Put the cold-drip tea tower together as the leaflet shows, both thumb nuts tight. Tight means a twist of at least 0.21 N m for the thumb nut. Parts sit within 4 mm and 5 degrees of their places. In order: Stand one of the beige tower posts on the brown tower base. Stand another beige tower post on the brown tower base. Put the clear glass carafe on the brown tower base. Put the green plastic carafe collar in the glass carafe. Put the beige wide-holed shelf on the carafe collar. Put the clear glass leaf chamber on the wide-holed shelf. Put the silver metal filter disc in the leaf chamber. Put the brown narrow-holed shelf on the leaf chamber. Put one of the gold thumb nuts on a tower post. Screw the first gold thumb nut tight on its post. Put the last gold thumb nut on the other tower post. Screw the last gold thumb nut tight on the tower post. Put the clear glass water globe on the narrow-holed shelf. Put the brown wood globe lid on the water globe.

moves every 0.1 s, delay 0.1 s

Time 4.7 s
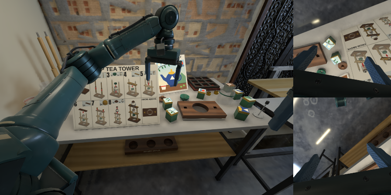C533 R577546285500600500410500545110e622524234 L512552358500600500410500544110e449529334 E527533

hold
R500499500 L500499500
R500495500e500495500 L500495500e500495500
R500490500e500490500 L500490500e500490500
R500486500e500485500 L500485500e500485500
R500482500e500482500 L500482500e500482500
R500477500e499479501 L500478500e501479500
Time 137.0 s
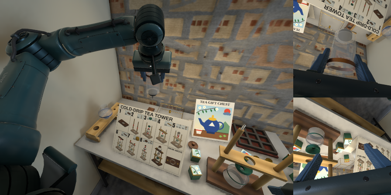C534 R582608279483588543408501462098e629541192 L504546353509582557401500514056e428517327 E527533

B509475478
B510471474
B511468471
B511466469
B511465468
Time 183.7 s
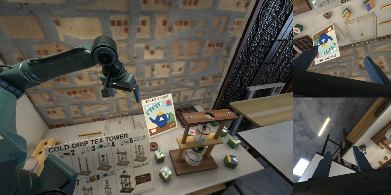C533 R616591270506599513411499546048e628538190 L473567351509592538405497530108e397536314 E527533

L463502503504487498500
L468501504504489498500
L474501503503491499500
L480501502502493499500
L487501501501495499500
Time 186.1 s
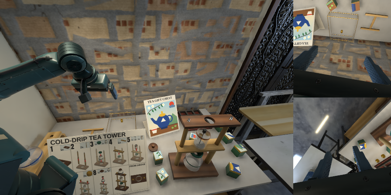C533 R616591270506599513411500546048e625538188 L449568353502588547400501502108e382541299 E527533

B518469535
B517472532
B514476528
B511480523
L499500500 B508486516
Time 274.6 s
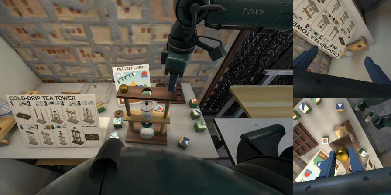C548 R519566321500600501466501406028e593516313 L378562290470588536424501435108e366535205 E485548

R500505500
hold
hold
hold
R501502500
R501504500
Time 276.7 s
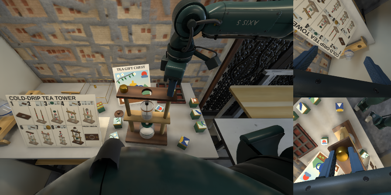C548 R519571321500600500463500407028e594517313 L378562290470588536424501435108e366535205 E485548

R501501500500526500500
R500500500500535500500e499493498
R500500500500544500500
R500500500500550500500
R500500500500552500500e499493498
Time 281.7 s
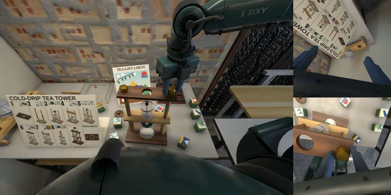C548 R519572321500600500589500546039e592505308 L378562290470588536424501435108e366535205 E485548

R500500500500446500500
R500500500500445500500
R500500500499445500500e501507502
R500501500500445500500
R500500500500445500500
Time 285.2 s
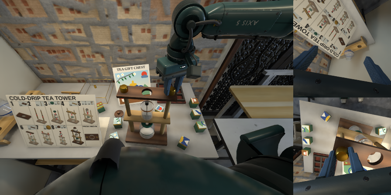C548 R519572321500600500405500469028e594517313 L378562290470588536424501435108e366535205 E485548

R501501500500553499500
R501501500500553499500
R501501500500554499500e499493498
R501501500500554499500
R501500500500553499500
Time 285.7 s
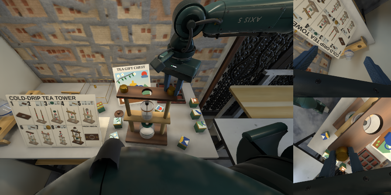C548 R519572321500600500424500565028e594513311 L378562290470588536424501435108e366535205 E485548

R501500500500553499500e499492498
R501500500500554499500
R501500499500554499500
R501501499500553499500e498491497
R501501500500553500500
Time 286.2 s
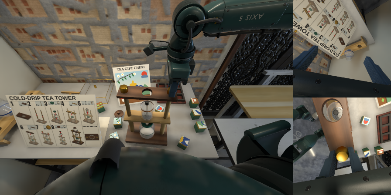C548 R519572321500600500506500600028e594510310 L378562290470588536424501435108e366535205 E485548

R501501500500554500500
R500501500500554499500e496490498
R500500500500553499500
R500500500500553500500
R501500500500554500500e497490496
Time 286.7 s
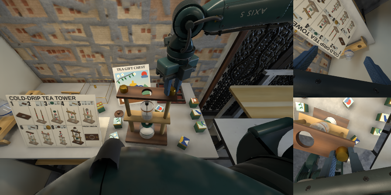C548 R519572321500600500593500537028e592505309 L378562290470588536424501435108e366535205 E485548

R501500500500554499500
R500500499500553499500
R500500500500553499500e496489495
R501500500500553499500
R500500500500552499500
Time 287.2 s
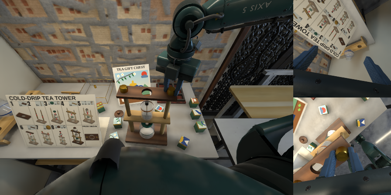C548 R519572321500600500580500440028e591500306 L378562290470588536424501435108e366535205 E485548

R500500500500548499500
R501500500500539499500e495489496
R501500500500529500500
R500500500500516500500
hold
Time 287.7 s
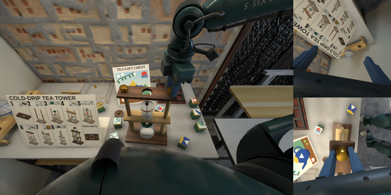C548 R520572321500600500520500402028e589495304 L378562290470588536424501435108e366535205 E485548

hold
hold
R500500500500500499514
R500500500500500500511
R500500500500500500500
hold
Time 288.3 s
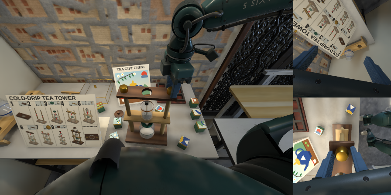C548 R519572321500600500518500402040e589495304 L378562290470588536424501435108e366535205 E485548

R500500500500494500500
R500499500500483500500
R500500500500470500500
R501500500500459500500
R500500500500452500500e504509504
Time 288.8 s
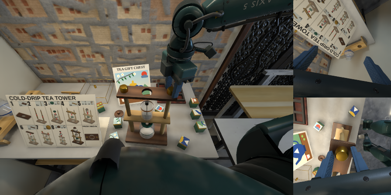C548 R519572321500600500542500409039e590497305 L378562290470588536424501435108e366535205 E485548

R500500500500448500500
R500500500500446500500
R500500500500445500500e502509504
R500501500500445500500
R500500500500446500500
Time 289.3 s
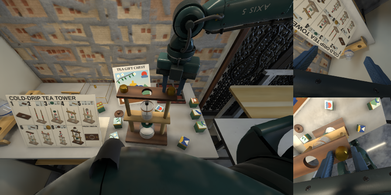C548 R519572321500600500597500475039e592502307 L378562290470588536424501435108e366535205 E485548

R500500500499446500500e503508503
R500500500500446500500
R499500500500445500500
R500500500500445500500e501507503
R500500500500446500500
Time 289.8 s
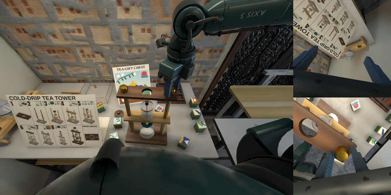C548 R519572321500600500562500578039e593507310 L378562290470588536424501435108e366535205 E485548

R500500500500446500500
R500501500499445500500
R500501500499445500500e501506502
R501500500500446500500
R501499500500445500500
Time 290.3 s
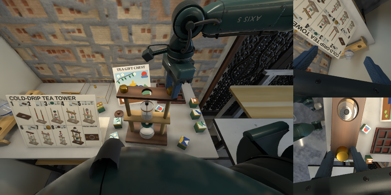C548 R519572321500600499464501593039e593512311 L378562290470588536424501435108e366535204 E485548

R500500500500445500500e500506502
R500500501500446500500
R500500500500446500500
R500500500500445500500e500505502
R500500500500445500500
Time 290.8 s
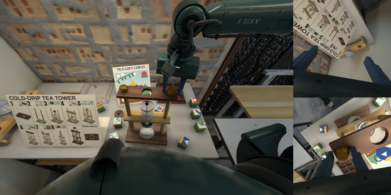C548 R520572321500600500404500526039e594516312 L378562290470588536424501435108e366535205 E485548

R500500499500446500500
R500501499500447500500e500505501
R500501500500449499500
R500500500500456499500
R500500500499465500500
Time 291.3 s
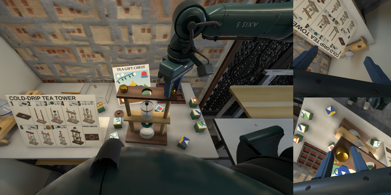C548 R520572321500600501435501424039e594518313 L378562290470588536424501435108e366535205 E485548

R500500500499477500500
R500500500500490500500
hold
hold
R500500500500500500478
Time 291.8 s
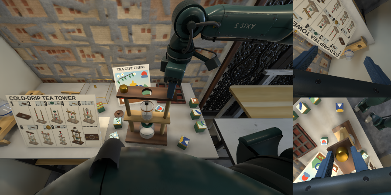C548 R520572321500600500467500406039e594520314 L378562290470588536424501435108e366535205 E485548

hold
hold
hold
R500500500500501500500
R500500500500506500500e500496499
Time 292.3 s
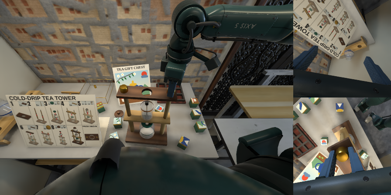C548 R520572321500600500467500406028e594520314 L378562290470588536424501435108e366535205 E485548

R500501500500512500500
R500501500500519500500
R500501500500526500500
R500501500500536500500
R500501500500544500500e500494498
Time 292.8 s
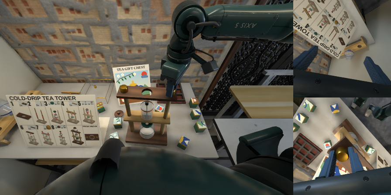C548 R520572321500600500441500419028e594519313 L378562290470588536424501435108e366535205 E485548

R500500500500550500500
R500500500500553500500
R500500500500553500500e499493498
R501500500500553499500
R501500500500553499500
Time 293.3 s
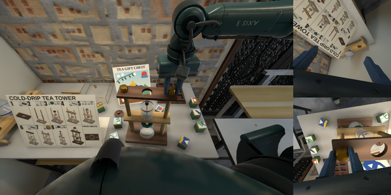C548 R519572321500600500400500500028e594516312 L378562290470588536424501435108e366535205 E485548

R501501500500554499500e499492498
R501500500500554499500
R501500500500554499500
R501500500500554499500e498492498
R501500500500553499500
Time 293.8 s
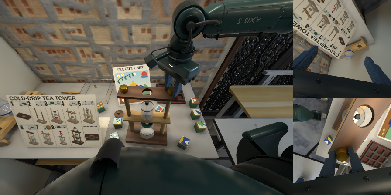C548 R519572321500600500439500579028e594513311 L378562290470588536424501435108e366535205 E485548

R501500500500553499500
R501500500500554499500e498491497
R501501500500554499500
R501501499500553499500
R501501499500553500500e499492497
